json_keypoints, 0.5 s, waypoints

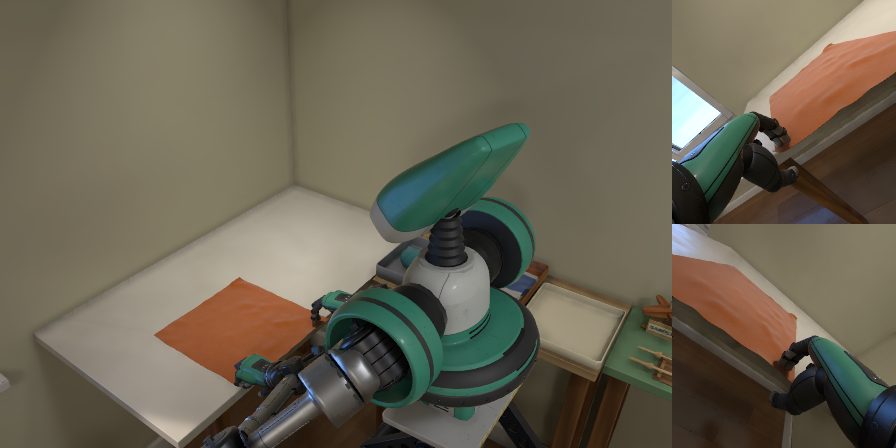R 432 -141 5, 33 2 -94, 94 5 33, 41, tips 15 19 125, 23 75 126, 6 75 125, -10 40 66, -21 39 60. L 432 136 6, 33 -2 -94, -94 5 -33, 39, tips 15 -20 124, 24 -74 125, 6 -74 125, -10 -40 66, -21 -39 59. Base. Camera -347 830 1072, 52 -68 -51, -80 -60 0
{"right": {"points": [392.1, -143.6, 118.7, 403.1, -143.0, -4.6, 460.3, -139.8, 15.4], "thumb": [15.0, 19.2, 124.8], "index": [23.1, 74.8, 125.6], "middle": [6.2, 75.0, 125.1], "ring": [-9.9, 40.2, 66.0], "little": [-21.3, 39.3, 59.8]}, "left": {"points": [392.5, 138.4, 119.1, 404.2, 137.5, -3.9, 459.7, 134.7, 15.5], "thumb": [15.0, -20.1, 124.1], "index": [24.0, -73.5, 125.5], "middle": [6.1, -74.4, 125.3], "ring": [-10.0, -39.9, 66.0], "little": [-20.8, -39.4, 59.4]}, "base": [0.0, 0.0, 0.000]}

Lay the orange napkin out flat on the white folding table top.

{"right": {"points": [386.4, -143.5, 112.7, 410.6, -142.1, -7.8, 459.0, -139.7, 13.6], "thumb": [15.2, 22.8, 124.6], "index": [23.8, 71.6, 125.6], "middle": [6.3, 72.3, 125.9], "ring": [-10.2, 40.1, 65.9], "little": [-21.3, 39.8, 59.6]}, "left": {"points": [384.4, 139.0, 112.9, 409.0, 137.3, -7.4, 456.7, 134.9, 13.8], "thumb": [15.5, -25.2, 123.6], "index": [23.5, -69.6, 125.0], "middle": [6.1, -70.7, 124.7], "ring": [-10.0, -40.3, 65.0], "little": [-20.6, -39.5, 59.5]}, "base": [-0.1, 0.0, 0.000]}
